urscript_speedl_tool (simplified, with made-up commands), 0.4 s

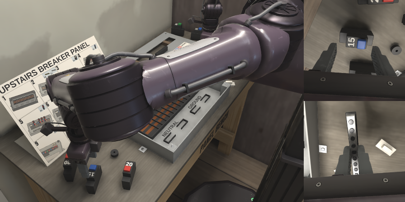R 244 646 1089, -1 100 1, 39 0 92, 11. L -189 643 471, 0 100 0, 13 0 99, 60. Base. Camera 1572, -1 65 76, 100 1 0

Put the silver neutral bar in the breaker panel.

right: speedl(in_tool([0.006, -0.226, -0.044, 0.00, 0.00, -0.83]), a=5)
right: rq_move(255)
left: speedl(in_tool([0.001, -0.001, 0.001, 0.00, 0.00, 0.00]), a=5)
left: rq_move(116)
set_base([0.000, 0.000, 0.000])
